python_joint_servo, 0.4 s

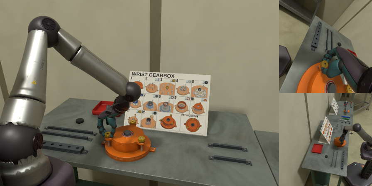R joints -14 45 -54 110 -110 -82 29, 429 -67 86, 0 0 -100, 23 97 0, 20, tips 13 29 124, 23 64 125, 6 65 125, -10 41 57, -22 41 52. Torso joints 715. Base. Camera -298 -445 586, 89 29 -36, 30 -95 -1
arm.servo_j([-0.253, 0.791, -0.937, 1.923, -1.915, -1.425, 0.509])
arm.gripper.move(0.020)
arm.move_thumb(0.013, 0.029, 0.124)
arm.move_index(0.023, 0.064, 0.125)
arm.move_middle(0.006, 0.065, 0.125)
arm.move_ring(-0.010, 0.041, 0.057)
arm.move_little(-0.022, 0.041, 0.052)
torso.move(0.715)
base.move(0.000, 0.000, 0.000)

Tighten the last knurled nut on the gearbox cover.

arm.servo_j([-0.517, 0.648, -1.088, 2.279, -1.396, -0.941, 1.005])
arm.gripper.move(0.006)
arm.move_thumb(0.016, 0.044, 0.120)
arm.move_index(0.023, 0.058, 0.123)
arm.move_middle(0.006, 0.058, 0.122)
arm.move_ring(-0.010, 0.042, 0.056)
arm.move_little(-0.021, 0.041, 0.052)
